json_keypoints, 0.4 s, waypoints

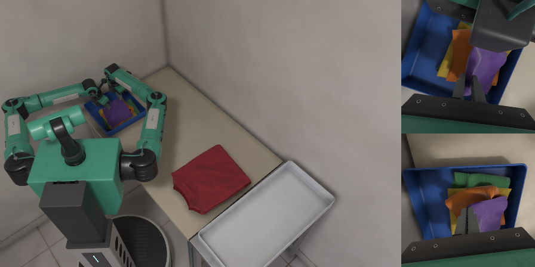R 737 -21 106, -1 0 -100, -70 -72 0, 2. L 665 44 109, 20 -20 -96, -64 -77 3, 14. Base. Camera -671 -460 1543, 61 -2 -79, -3 -100 0
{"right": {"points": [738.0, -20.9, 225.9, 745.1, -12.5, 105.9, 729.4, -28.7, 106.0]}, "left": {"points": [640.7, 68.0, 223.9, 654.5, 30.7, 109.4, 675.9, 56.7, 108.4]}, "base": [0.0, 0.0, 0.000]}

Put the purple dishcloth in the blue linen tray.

{"right": {"points": [747.7, -13.6, 215.9, 754.4, -5.8, 95.9, 740.1, -20.5, 95.9]}, "left": {"points": [650.9, 74.8, 213.6, 666.8, 40.3, 99.0, 684.1, 61.2, 98.3]}, "base": [0.0, 0.0, 0.001]}
